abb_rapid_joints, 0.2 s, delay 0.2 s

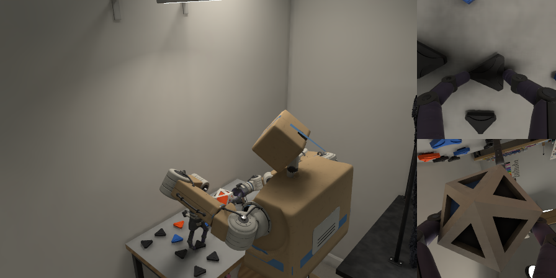R joints 68 43 -105 84 19 44 -4, 438 -79 123, 9 100 -1, -95 9 28, 87, tips 0 -53 145, 0 51 146. L joints 108 7 -124 93 -58 14 -91, 400 135 22, 0 1 -100, 7 -100 -1, 44, tips 0 30 146, 0 -30 147. Torso joints 466. Base. Camera -529 935 1020, 67 -64 -38, -71 -70 -5
T_ROB_R: MoveAbsJ [67.6,43.5,-105.1,84.1,18.8,44.2,-4.0], vmax, fine, tool0;
T_ROB_R: g_MoveTo 87.1;
T_ROB_R: Set_thumb [0.0,-52.9,145.1];
T_ROB_R: Set_index [0.0,50.8,146.1];
T_ROB_L: MoveAbsJ [107.7,7.0,-123.9,93.2,-58.0,13.7,-90.7], vmax, fine, tool0;
T_ROB_L: g_MoveTo 43.7;
T_ROB_L: Set_thumb [0.0,30.1,146.1];
T_ROB_L: Set_index [0.0,-30.2,146.6];
Set_torso [466.0];
Set_base [0.0,0.0,0.0];

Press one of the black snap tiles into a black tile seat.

T_ROB_R: MoveAbsJ [67.8,42.9,-106.9,83.0,21.8,44.8,-13.1], vmax, fine, tool0;
T_ROB_R: g_MoveTo 72.0;
T_ROB_R: Set_thumb [0.0,-23.2,143.2];
T_ROB_R: Set_index [0.0,2.1,135.3];
T_ROB_L: MoveAbsJ [114.2,9.7,-119.7,94.5,-58.9,20.6,-85.5], vmax, fine, tool0;
T_ROB_L: g_MoveTo 27.4;
T_ROB_L: Set_thumb [0.0,20.1,144.1];
T_ROB_L: Set_index [0.0,-16.9,143.7];
Set_torso [467.5];
Set_base [0.1,0.0,0.0];
